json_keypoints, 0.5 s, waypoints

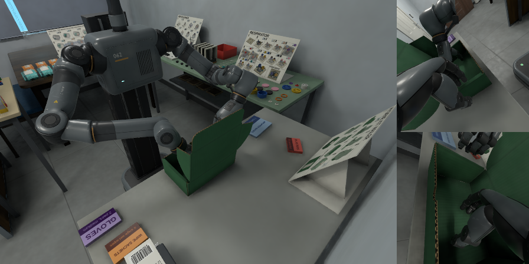R 549 -23 821, -3 -5 -100, 57 82 -6, 67, tips 16 4 124, 27 87 125, 6 88 124, -16 89 121. L 531 153 912, 0 0 -100, 0 100 0, 35, tips 17 -21 123, 26 -72 125, 6 -72 125, -15 -73 121. Base. Camera 1012 -360 1458, -62 48 -62, 64 77 -4
{"right": {"points": [552.5, -17.2, 940.8, 524.3, -59.0, 823.5, 574.1, 12.2, 818.5], "thumb": [16.3, 3.8, 123.8], "index": [27.2, 87.1, 124.7], "middle": [5.6, 87.7, 124.2], "ring": [-16.4, 89.3, 121.1]}, "left": {"points": [531.0, 153.2, 1031.8, 530.8, 180.5, 911.7, 531.0, 125.2, 911.8], "thumb": [16.6, -20.6, 123.5], "index": [25.8, -72.4, 124.6], "middle": [5.6, -72.5, 124.5], "ring": [-14.9, -72.9, 120.8]}, "base": [0.0, 0.0, 0.000]}

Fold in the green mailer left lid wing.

{"right": {"points": [554.6, -16.8, 926.2, 521.5, -64.7, 811.5, 574.9, 10.8, 802.2], "thumb": [16.4, 4.8, 123.8], "index": [28.2, 93.8, 124.6], "middle": [5.6, 93.3, 125.5], "ring": [-16.1, 88.6, 121.1]}, "left": {"points": [536.6, 155.5, 1029.6, 536.1, 182.6, 909.5, 536.2, 127.7, 909.7], "thumb": [16.5, -20.7, 123.5], "index": [25.8, -72.3, 124.3], "middle": [5.6, -72.8, 124.5], "ring": [-15.1, -73.1, 120.8]}}
